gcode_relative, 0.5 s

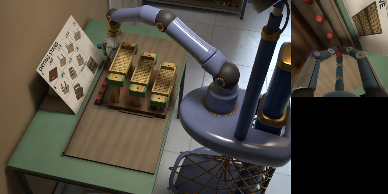R 662 -148 86, 6 13 -99, 61 -79 -6, 13, tips 0 -14 147, 11 7 146, -14 8 147. Base. Camera -33 1188 1420, 24 -63 -74, -93 -36 0

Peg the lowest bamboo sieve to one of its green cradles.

G91 G1 X3.5 Y0.7 Z113.7 A-1.0 B0.1 C6.4 S0.6
M100 (thumb) 0.0 2.7 -2.0
M100 (index) -5.0 -2.2 -2.5
M100 (middle) 4.6 -3.3 -3.3
